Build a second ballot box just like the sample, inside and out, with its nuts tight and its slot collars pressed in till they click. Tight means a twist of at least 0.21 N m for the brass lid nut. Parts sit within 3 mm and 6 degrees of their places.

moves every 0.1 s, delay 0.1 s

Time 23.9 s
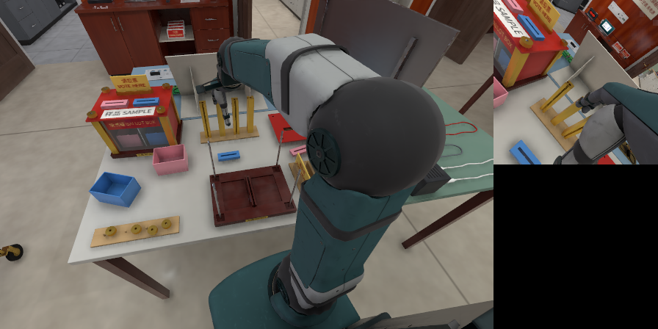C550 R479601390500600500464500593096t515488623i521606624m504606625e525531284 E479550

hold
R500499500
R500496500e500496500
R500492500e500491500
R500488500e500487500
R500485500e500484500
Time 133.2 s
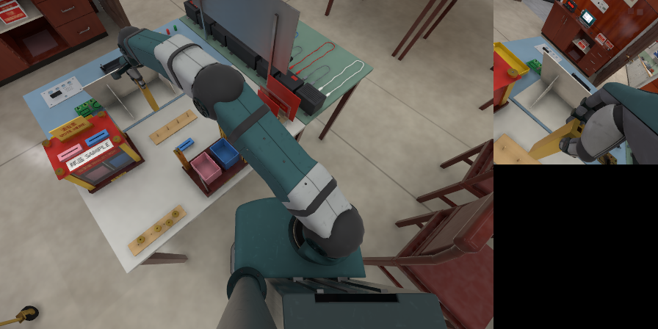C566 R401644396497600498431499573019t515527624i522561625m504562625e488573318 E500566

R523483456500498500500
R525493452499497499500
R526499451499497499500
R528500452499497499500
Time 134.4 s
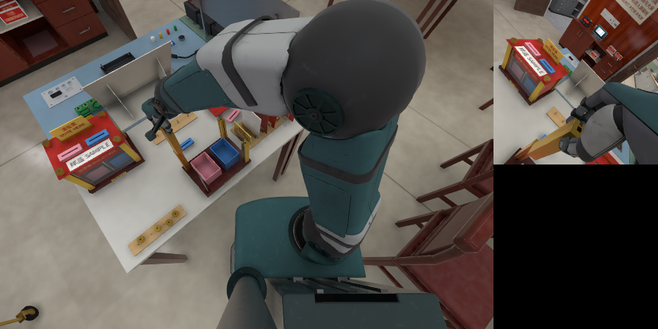C566 R440636336497600498422499563019t515528624i522561625m504562625e524529279 E500566

R534500460499497499500
R531501465499497499500
R521503476
R511505486
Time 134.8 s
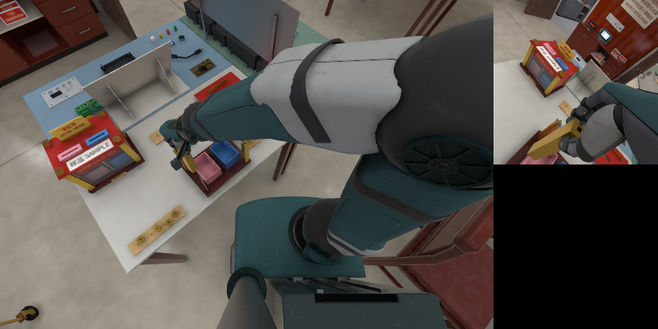C566 R454636321497600498420499560019t515528624i522561625m504562625e536526269 E500566

R504504494
hold
hold
R501501501
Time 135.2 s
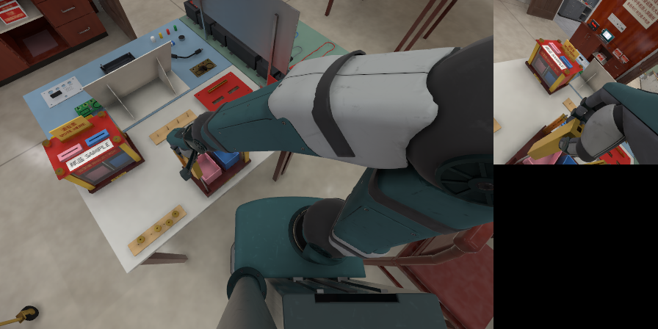C566 R456638318498600497420500560019t515528624i522561625m504562625e537526269 E500566

R501503502
R501504502
R501503502
R501502501
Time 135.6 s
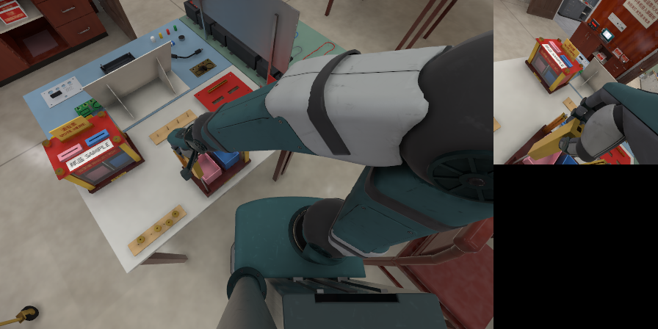C566 R456639319498600497420500560019t515528624i522561625m504562625e536526270 E500566

hold
hold
hold
R500500500
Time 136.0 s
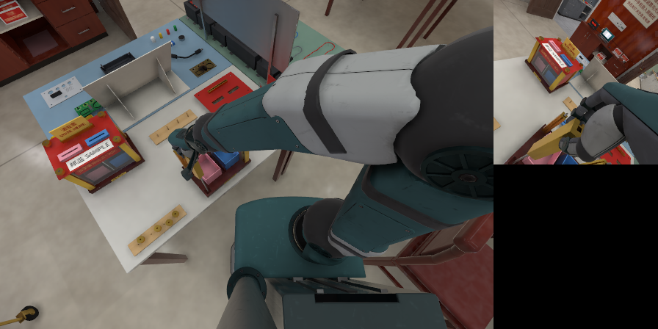C566 R457640319498600497420500560019t515528624i522561625m504562625e535526270 E500566

R500503500
R499504500
R499504500
R500504500
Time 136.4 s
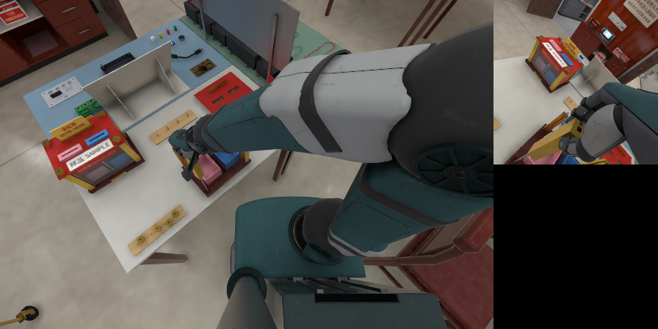C566 R456641319498600497420500560019t515528624i522561625m504562625e534526271 E500566

hold
hold
hold
R500504500
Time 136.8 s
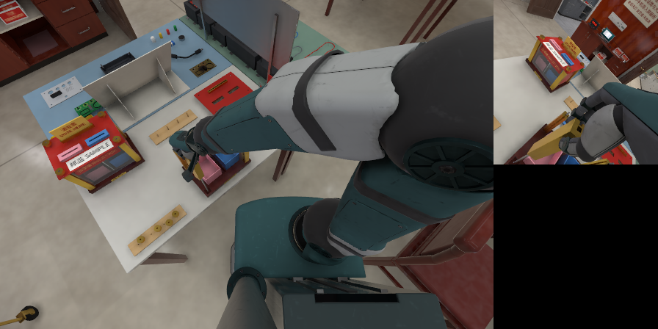C566 R456642319498600497420500560019t515528624i522561625m504562625e533527271 E500566

R500508500
R500513500
R500515500
R500515500500501501500
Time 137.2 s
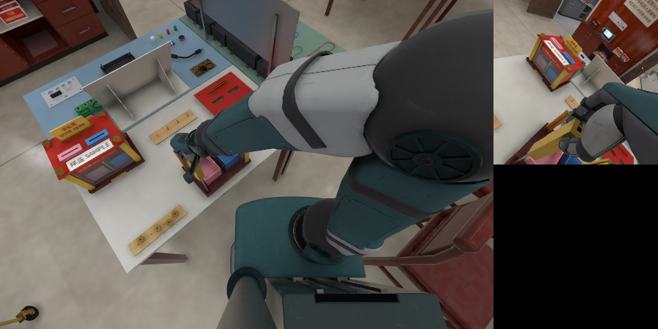C566 R456647319498600497420500560019t515528624i522561625m504562625e529527274 E500566

R500514500
R500516499499502502500
R500519499498504502500
R500521500497505502500
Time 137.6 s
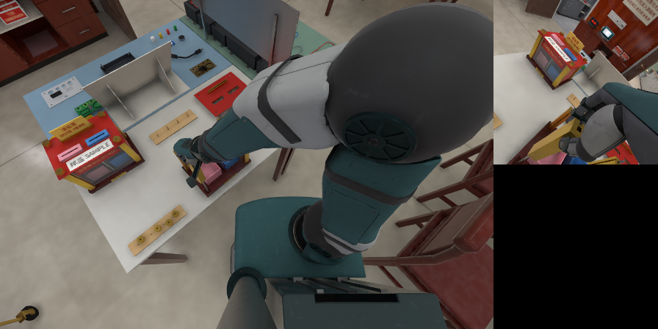C566 R456654319496600496422499562019t515528624i522561625m504562625e523529279 E500566

R501522500497505503500
R501523500497506503500
R501523501497506503500
R501522501498505503500
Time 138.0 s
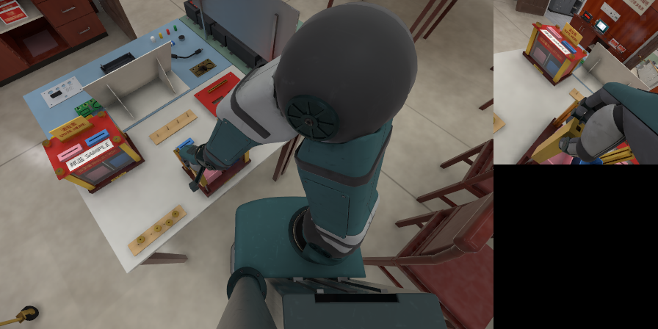C566 R456664319492599492427500569019t515528624i522561625m504562625e513533285 E500566

R501520500498505503500
R501517500498504502500
R501513500499503502500
R500507500
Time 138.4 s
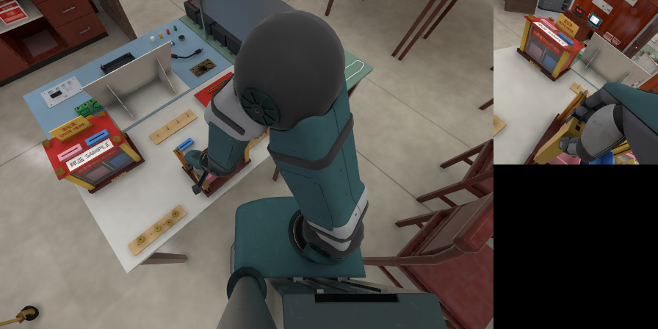C566 R456673319488599490432499573019t515527624i522561625m504562625e506538291 E500566

hold
hold
hold
R500516500499501500500
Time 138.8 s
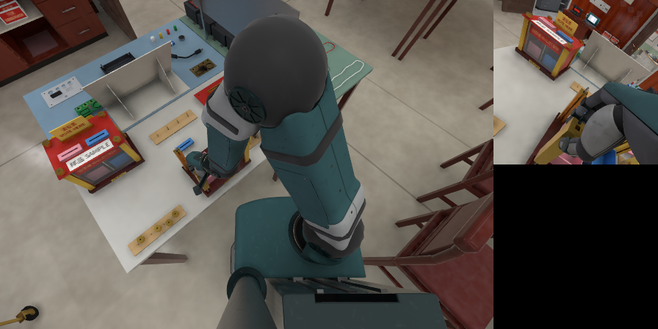C566 R456674319487599490432499574019t515527624i522561625m504562625e506539291 E500566

R500532500
R499538500
R500534500
R501516499
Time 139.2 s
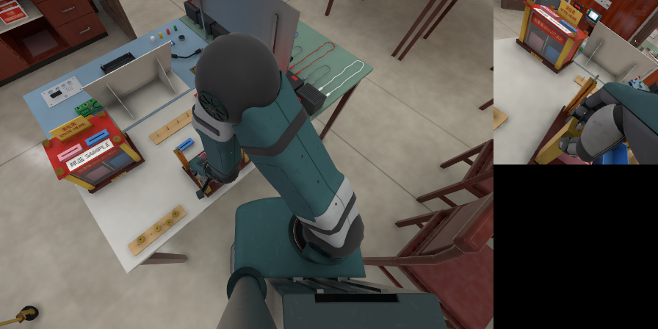C566 R456688319487599489433499574019t516527624i522561625m504561624e494550299 E500566

R501500499t500517495
hold
R500498500
hold
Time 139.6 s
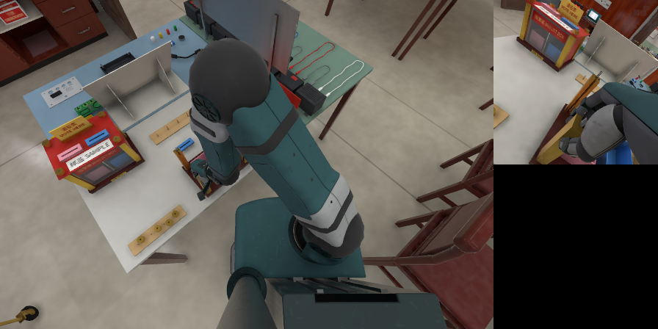C566 R456688319487599489433499574019t515527624i522561625m504562625e494550299 E500566

hold
R500487500500501501500
R500476500499502501500
R501472500499502501500
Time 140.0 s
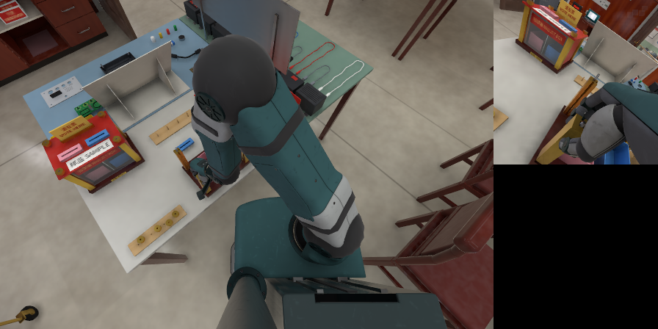C566 R456685319486598489434499575019t515527624i522561625m504562625e496548298 E500566

R501474500499502501500
R500484500
hold
hold
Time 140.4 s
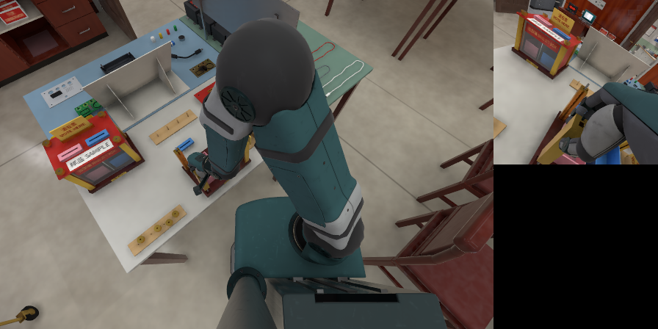C566 R456676319485598488435499576019t515527624i522561625m504562625e504540293 E500566

hold
hold
hold
R500516500
R500532500500501500500
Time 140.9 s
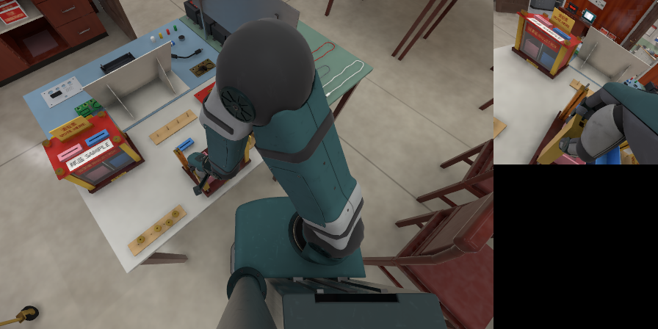C566 R456679319485598488435499576019t515527624i522561625m504562625e501543295 E500566

R500539501
R501535500
R501516500
R501500500500500500500
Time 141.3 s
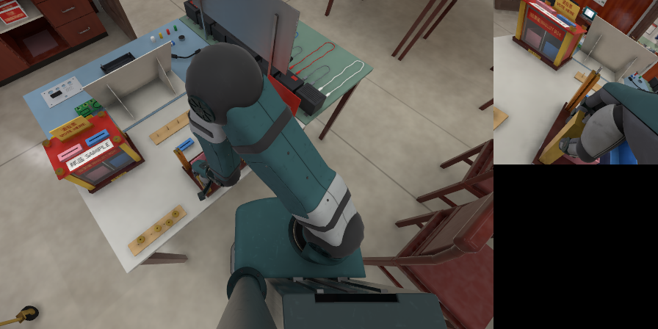C566 R456692319484598488436499577019t515527624i522560625m504562625e491553302 E500566

hold
R500498500
hold
hold
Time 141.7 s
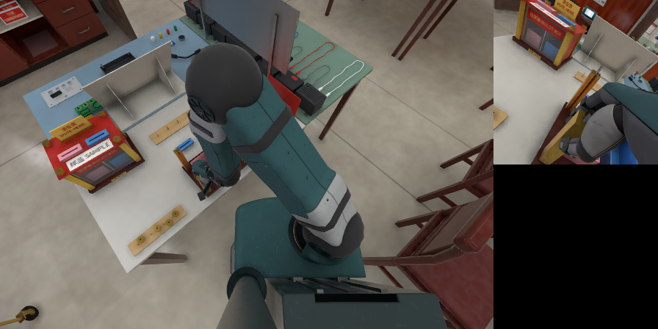C566 R456691319484598488436499577019t515527624i522560625m504562625e492553301 E500566

Rt502513497i499492498
Rt501504499i499497499m500498499
Rt500499500i500501500m500501500
Rt500497500i500503500m500504500
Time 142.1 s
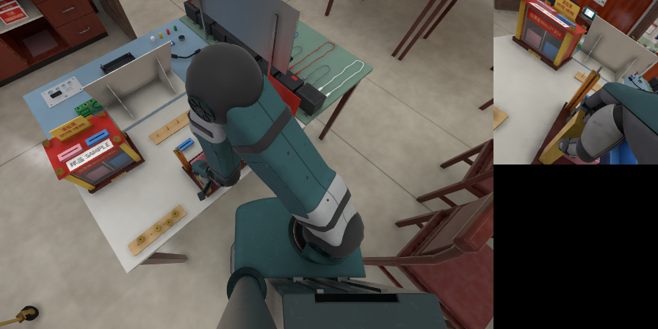C566 R456691319484598488436499577021t515526624i521561625m504562625e492552301 E500566

Rt500496500i501505500m500505500
Rt500491500i500513500m500511500
Rt500493500i500510500
Rt500498500
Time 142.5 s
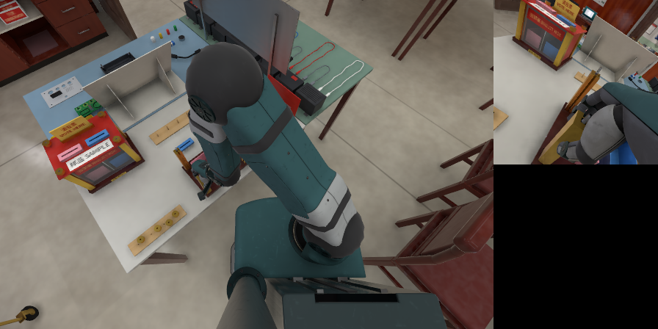C566 R456691319484598488436499577039t515518624i522573625m504572625e492552301 E500566

hold
hold
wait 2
R500495499501498499500
R501489499502495497500
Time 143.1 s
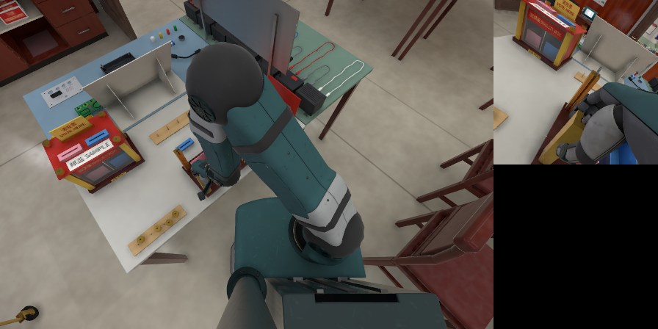C566 R456690319485598488435499576040t515519624i522574625m504574625e493552300 E500566

R501486499503494497500
R500487499502495497500
R500493499501497498500
hold
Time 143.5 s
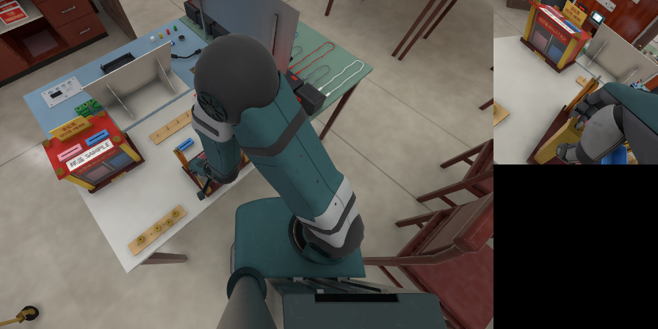C566 R456685319490599491430500571040t515519624i522574625m504574625e496547297 E500566

hold
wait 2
Rt500505500i499495500m500496500
hold
Rt500505500i500495500m500496500
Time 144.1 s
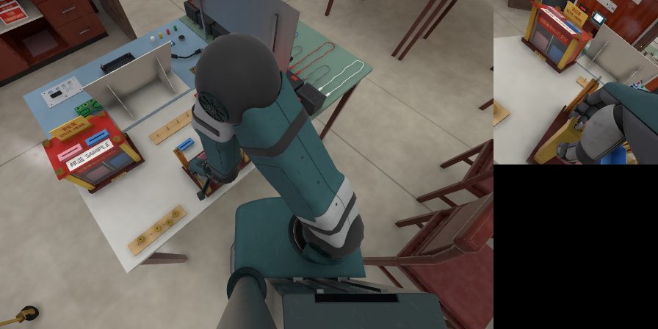C566 R456685319490599491430500571033t515523624i521570625m504571625e496547297 E500566

Rt500504500i500495500m500496500
Rt500503500i500495500m500496500
Rt500504500i500495500m500496500
Rt500504500i500495500m500496500
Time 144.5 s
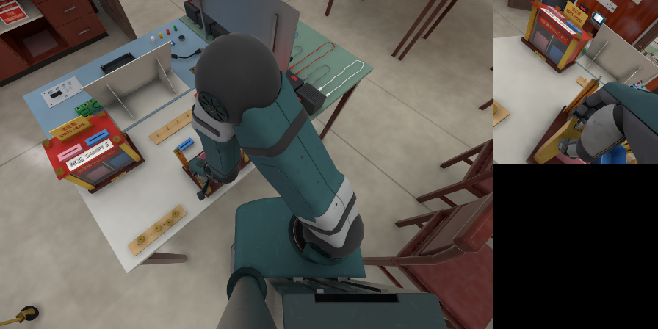C566 R456685319490599491430500571024t515527624i521565626m504567625e496547297 E500566

Rt500501500i500499500m500496500
Rt500499500m500496500
Rm500495500
Rt500504499i500496499m501500500
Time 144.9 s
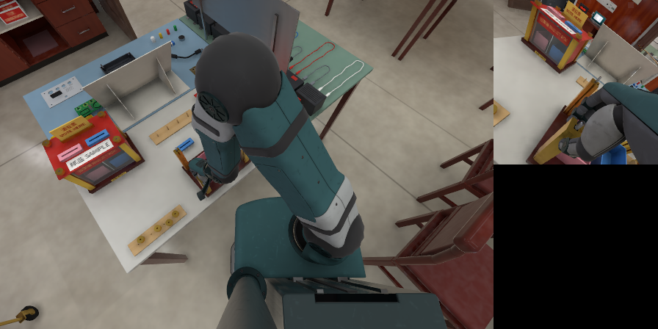C566 R456685319490599491430500571023t515526624i521564626m504563625e497547297 E500566

Rt501511498i500492498m500499499
Rt502517496i500489497m500497498
R500497500t502518495i499488496m500494497
R500487500i499488496m500493497
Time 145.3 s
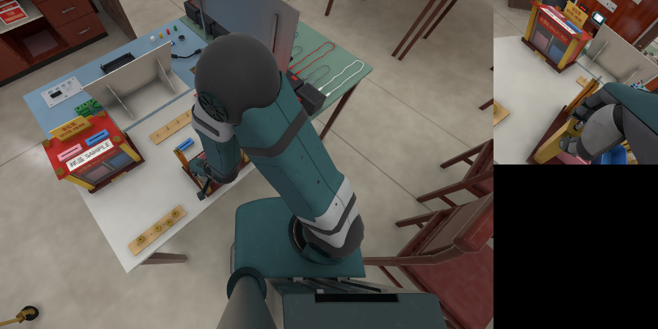C566 R456685319490599491430500571019t515529624i521563626m504563625e497547297 E500566

R500477500
R501472500500501500500
R501474500m501494498
R500484500
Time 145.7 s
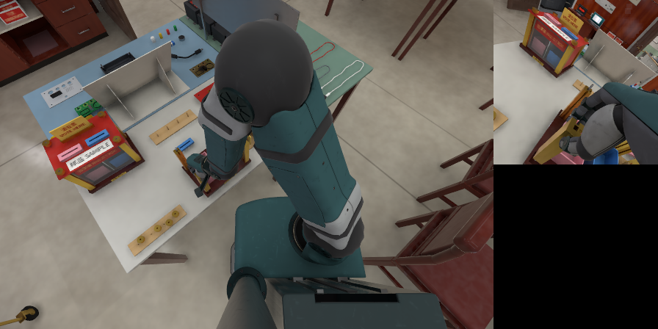C566 R456675319490599490430500572019t515529624i521563625m504563625e505539291 E500566

R500494500500500500500
hold
hold
hold
R500500500499502501500
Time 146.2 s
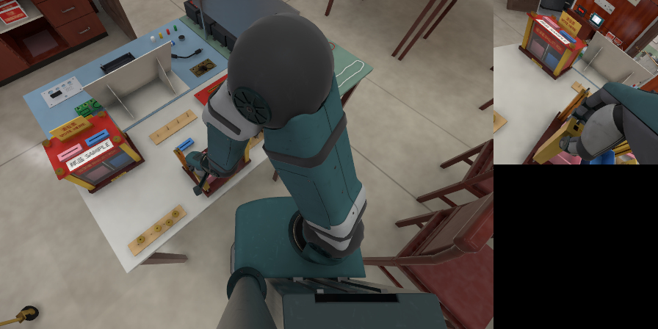C566 R457673319490599490430500572019t515529624i521563625m504563625e507538290 E500566

R500500501499503501500
R501499501
hold
R500499500500500500500
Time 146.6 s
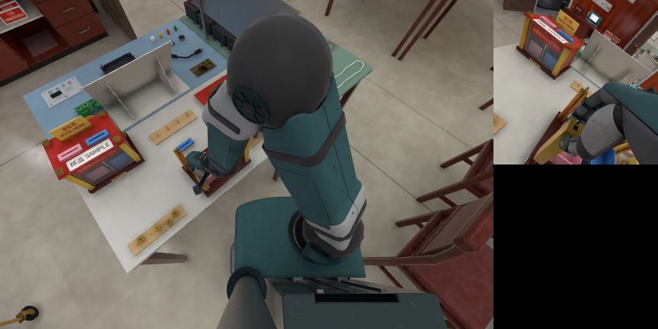C566 R457673319488599489432500573019t515529624i521563625m504563625e507538290 E500566

hold
hold
hold
R501515499
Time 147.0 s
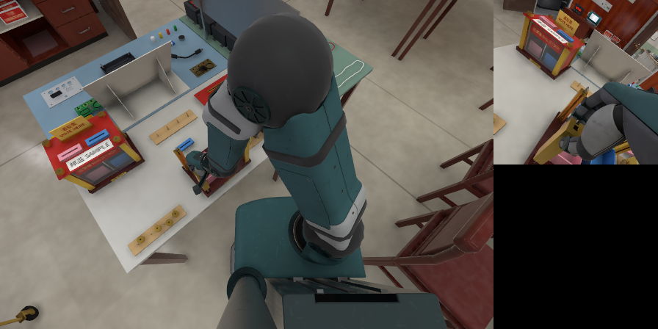C566 R456673319488599489432500573019t515529624i521563625m504563625e507538291 E500566

R501531500500501501500
R499538501
R500534500
R501515499500500500500
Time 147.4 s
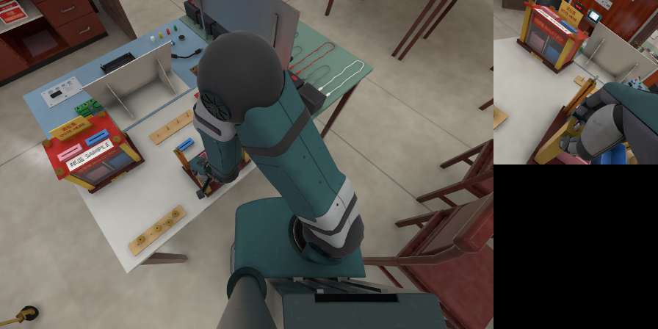C566 R456688319487599489432499574019t515528624i521562625m504562625e495549299 E500566

R501499499
R501496500
hold
hold
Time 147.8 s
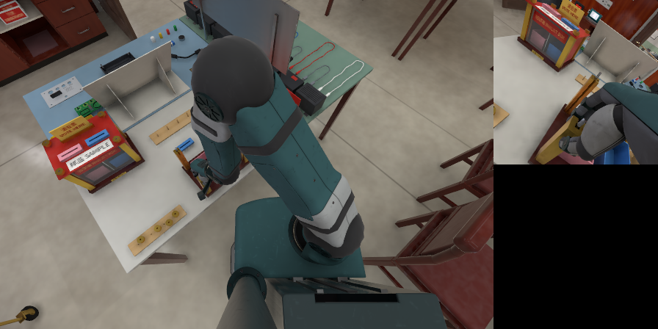C566 R457687319488599489432500574019t515528624i521562625m505563625e495549299 E500566

R500499500
R500500500t501513496i500492497m500496498
Rt500505499i500497499m500499499
Rt500499500i500501500m500501500
Rt500497500i500503500m500503500
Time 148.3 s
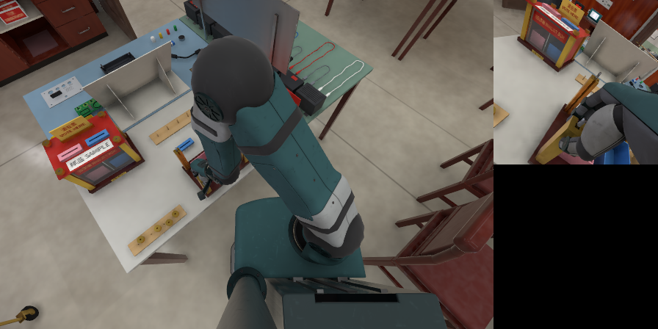C566 R457687319488599489432500574021t515527625i521563625m504564625e495549299 E500566

Rt500495500i500505500m500505500
Rt500487500i500515500m500513500
Rt500491500i500512500
hold
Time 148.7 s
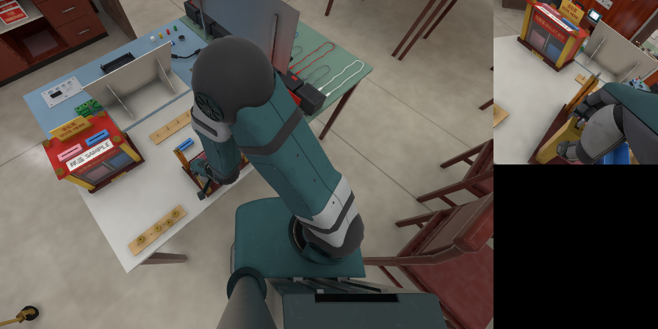C566 R457687319488599489432500574044t515517625i521576625m504575625e495549299 E500566

hold
hold
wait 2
R500493500
R500486500
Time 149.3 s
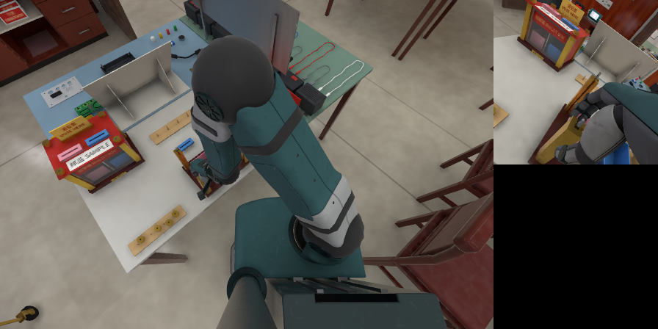C566 R457687319488599489432500574047t515516624i521577625m504577625e495549299 E500566

R500477500
R501473500
R501476499
R500484499
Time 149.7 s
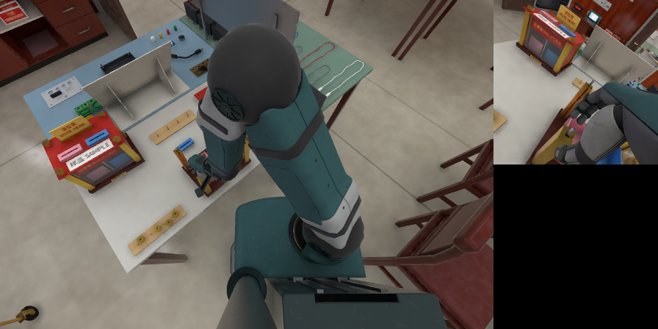C566 R457677319488599489432500574047t515516624i521577625m504577625e504540292 E500566

R499492500
hold
hold
hold
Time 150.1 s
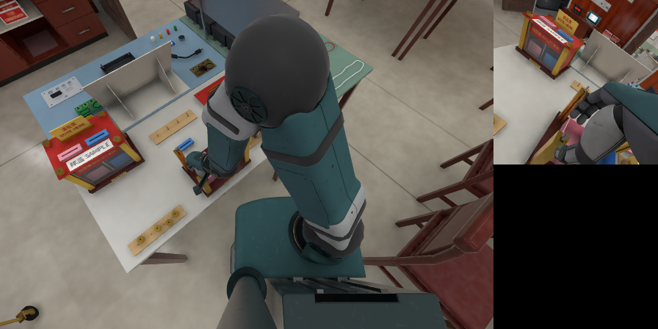C566 R456674319488599489432500574047t515516624i521577625m504577625e506538291 E500566

Rt500510500i500490501m500489501
Ri501485498m500484495
Rt500508500i501482496m500483494
Ri500482494m500483492
Ri499483493m501485491
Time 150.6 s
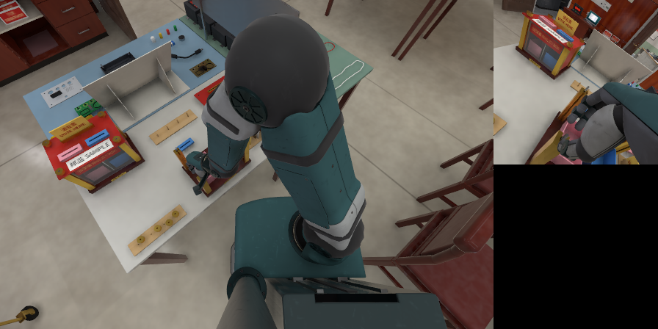C566 R456674319488599489432500574020t515525625i522560623m504560620e506538291 E500566

Ri498484492m501485490
Ri498485490m500487489
Ri498487490m500488488
Ri499491492m500489488
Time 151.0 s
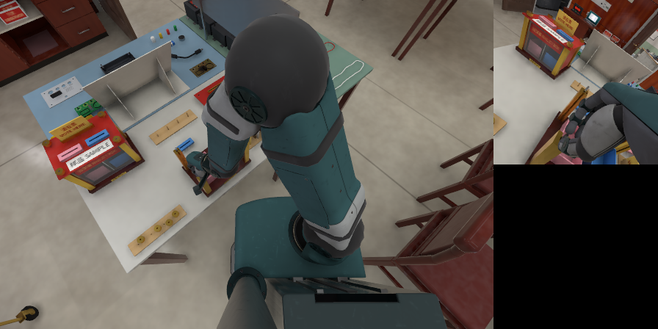C566 R456674319488599489432500574000t515526625i520539612m505541607e506538291 E500566

Ri499495493m500490487
Ri499497494m500492486
Ri500498495m500495489
R501499500i500498494m500498491
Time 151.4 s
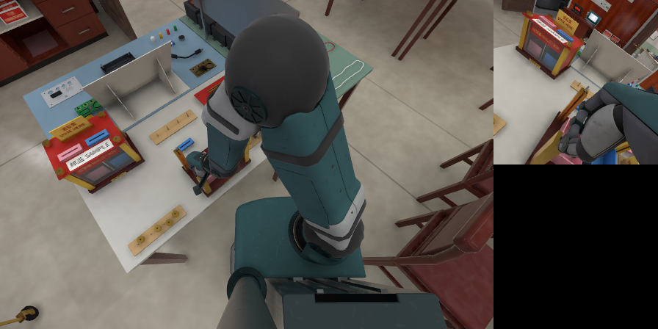C566 R456674319488599489432500574000t515525625i519532603m505529590e506538291 E500566

R501492502500501500500i500498494m500500493
R500487508499503499500i500498494m500501493
R502491523495509498500i500499494m500501494
R504498539493515497500i500499494m500502494
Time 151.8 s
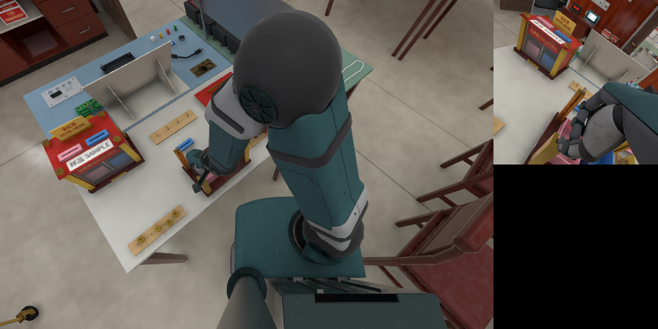C566 R457670322488599488435502576000t515525625i519530596m505529581e510537291 E500566

R507503550491518496500i500499494m500502495
R511505554491519496500i500499494m500502495
R516505554491520497500i500500494m500503495
R519504554491520497500i500500495m500503496
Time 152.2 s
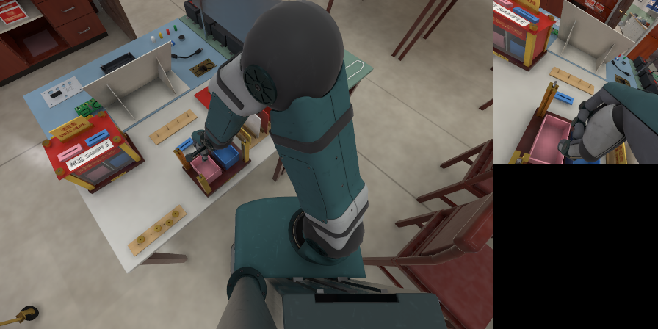C566 R459672339489597479455514588000t515525625i519530590m505531575e510539297 E500566

R523504554491519497500i500500495m500503496
R526504553492519497500i500501495m500503496
R529503550492519498500i500501495m500503496
R532503549492519498500i500501495m500504496
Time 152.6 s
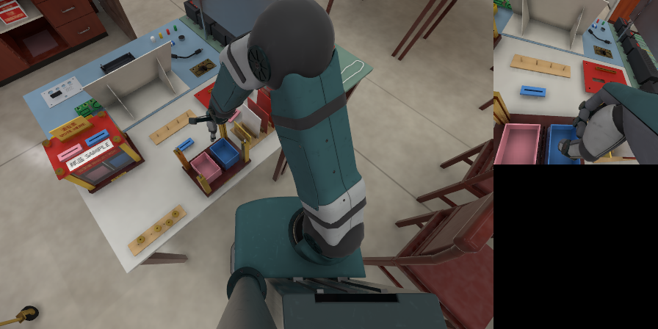C566 R468673364484593468487530594000t515526625i519531582m505536568e513546311 E500566

R534503547492518498500i500502495m500504497
R535502545492518498500i500502495m500503498
R537502543493518499500i500502496
R539501541493518499500i500502496
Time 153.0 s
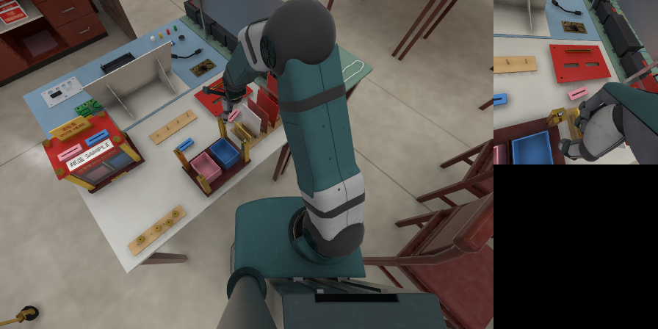C566 R482674383477589461514542589000t515526625i519533576m505540564e519552322 E500566

R541501539493517499500i501502496
R543501538493517499500i501503496
R544501535493517499500i501503496
R545500533493517499500i500503496
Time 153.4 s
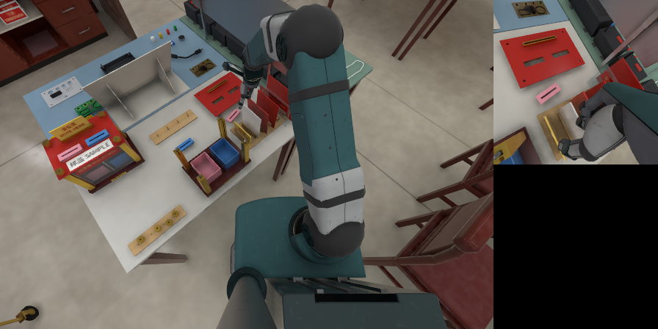C566 R499675400467585459538551577000t515526625i520536570m505540564e527561332 E500566

R545499531493516499500i500502497
R545499529494515499500
R546500529495513500500
R545500530496510500500
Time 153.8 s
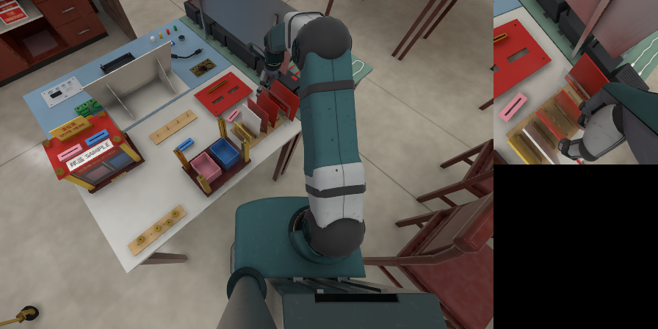C566 R518674414458581459555558560000t515526625i520539567m505540564e536571340 E500566

R543500532497506500500
R540502532499503500500
R533509528
R525515521t500501500
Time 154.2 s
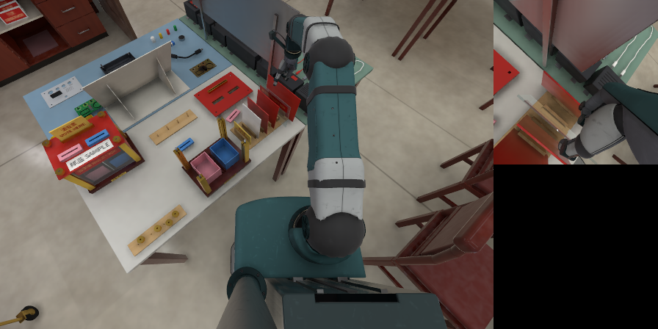C566 R537675427455580460560560553000t515526625i520539567m505540564e545588347 E500566

R513518511
R504516503
R500510500
Rt500499500
